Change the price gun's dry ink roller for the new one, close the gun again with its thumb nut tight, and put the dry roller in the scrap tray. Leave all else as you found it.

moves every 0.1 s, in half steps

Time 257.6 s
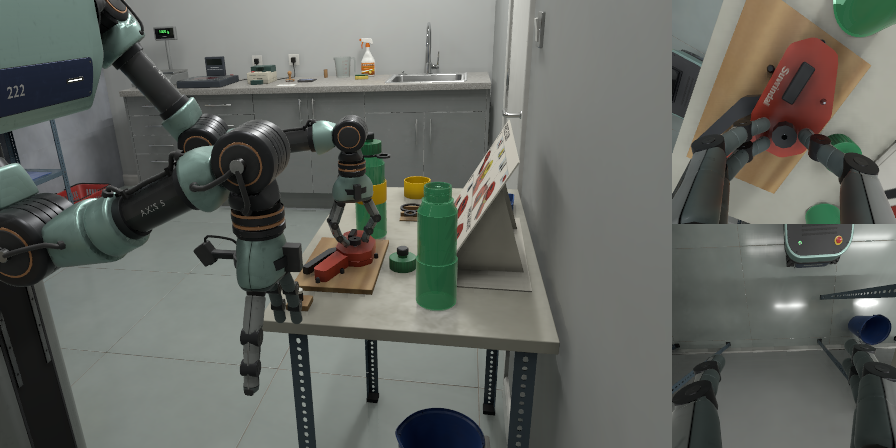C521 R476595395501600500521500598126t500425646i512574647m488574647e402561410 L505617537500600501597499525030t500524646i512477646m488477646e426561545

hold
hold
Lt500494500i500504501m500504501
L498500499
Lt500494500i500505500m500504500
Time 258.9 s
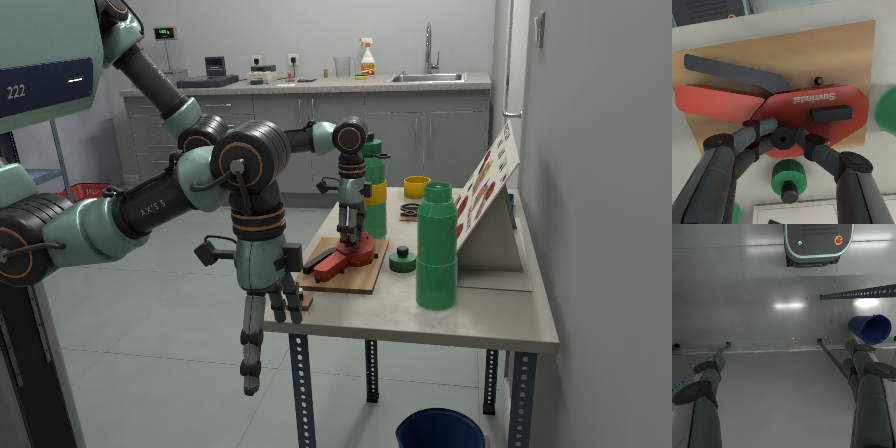C521 R476595395501600500521500598126t500425646i512574647m488574647e402561410 L505617536499600501530499595017t500518645i512485647m488484647e427561545

L498496499500396500500t500482492i500516493m500516493
L497496501500396500500m500516494
L497498501500396500500
L497498501500394500500
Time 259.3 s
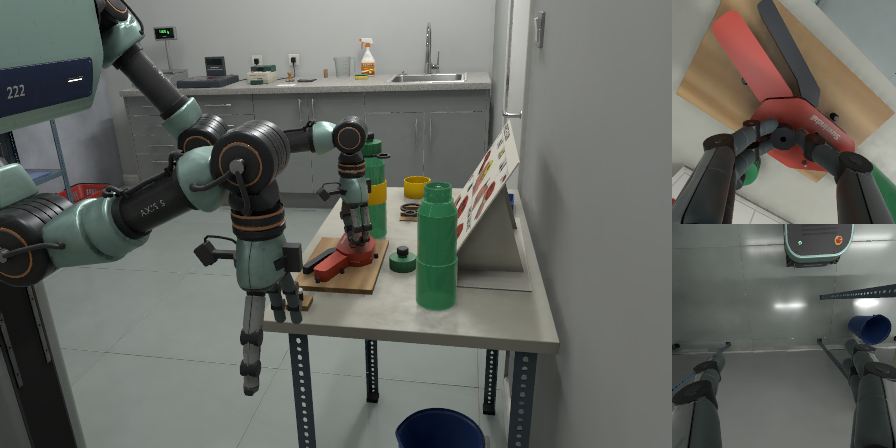C521 R476595395501600500521500598126t500425646i512574647m488574647e402561410 L505617535498600500453499588016t500518645i512486646m488484646e427561545

L499498502500398500500
L497496501501398498500
L497496501501396498500
L497498501500398500500
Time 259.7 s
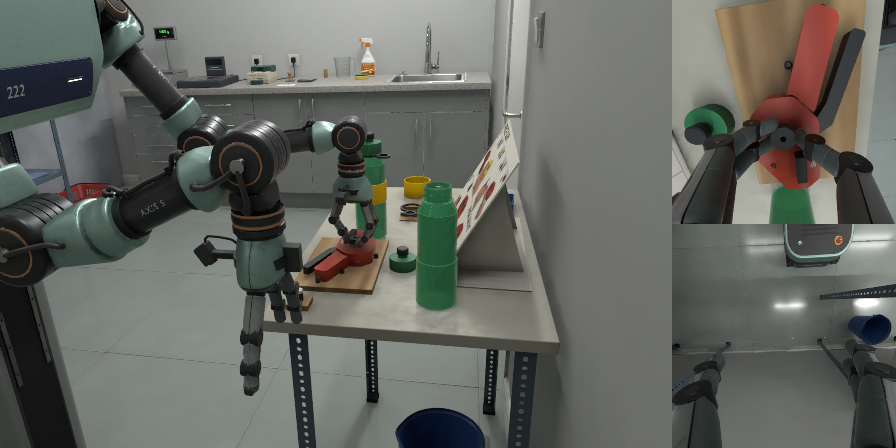C521 R476595395501600500521500598126t500425646i512574647m488574647e402561410 L506617535499600500405499530016t500518645i512486646m488484647e426561545

L497498501500398500500
L497498501500396500500
L497498501500398500500
L497498501500394500500
